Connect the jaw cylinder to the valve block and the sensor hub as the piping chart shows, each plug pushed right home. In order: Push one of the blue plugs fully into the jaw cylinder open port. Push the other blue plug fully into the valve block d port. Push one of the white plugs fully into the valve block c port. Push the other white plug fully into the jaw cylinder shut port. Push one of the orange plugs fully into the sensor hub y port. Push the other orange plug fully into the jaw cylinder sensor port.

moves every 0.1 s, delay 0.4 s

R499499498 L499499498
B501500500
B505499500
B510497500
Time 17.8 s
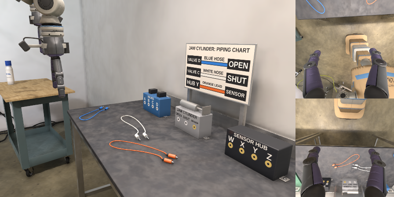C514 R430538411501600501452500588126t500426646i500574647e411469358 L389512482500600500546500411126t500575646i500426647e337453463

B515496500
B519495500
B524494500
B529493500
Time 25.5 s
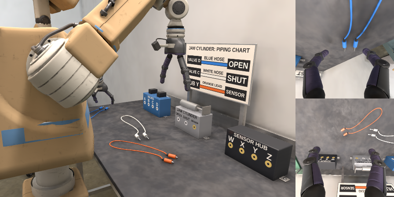C514 R520538433501600501452500588126t500426646i500574647e501470381 L432595581511590542404499527090t500556646i500450647e375516535

L501503501t500492500i500512500
Lt500492500i500513500
Lt500489500i500506500
Lt500488500i500506500
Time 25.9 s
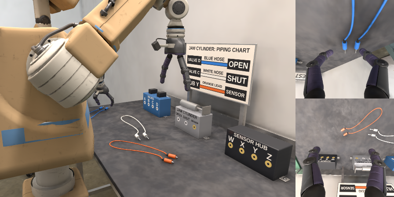C514 R520538433501600501452500588126t500426646i500574647e501470381 L433599583511590542404499527067t500546646i500463647e377517536

Lt500487500
Lt500498499i500504499
Lt500492498i500514496
L499497498t500497499i500502499
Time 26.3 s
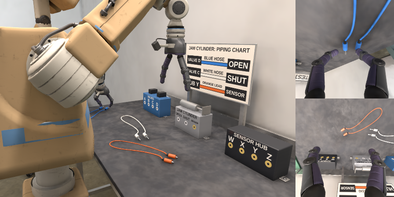C514 R520538433501600501452500588126t500426646i500574647e501470381 L433601584511590542404499527043t500536647i500476647e378517536

L499496497t500491498i500508497
Lt500498501i500494502
hold
hold
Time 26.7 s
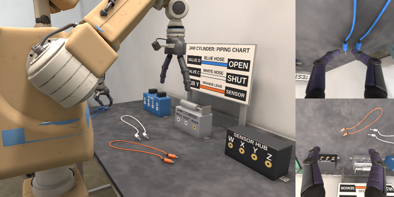C514 R520538433501600501452500588126t500426646i500574647e501470381 L434600584511590542404499527027t500526646i500482646e378517536

hold
hold
hold
hold
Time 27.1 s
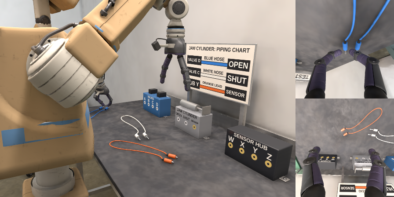C514 R520538433501600501452500588126t500426646i500574647e501470381 L433600584511590542404499527021t500520646i500483646e377517536

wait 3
L500500499
L500501499
L500503499
L499503499
L499504499
L499504500
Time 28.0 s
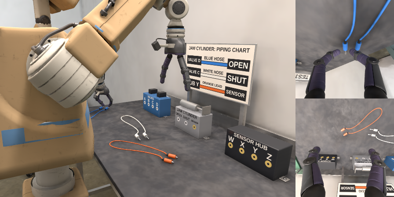C514 R520538433501600501452500588126t500426646i500574647e501470381 L433601584511590542404499527023t500520646i500481647e377517536

L499504500
L500503500
L500503499501500499500
hold
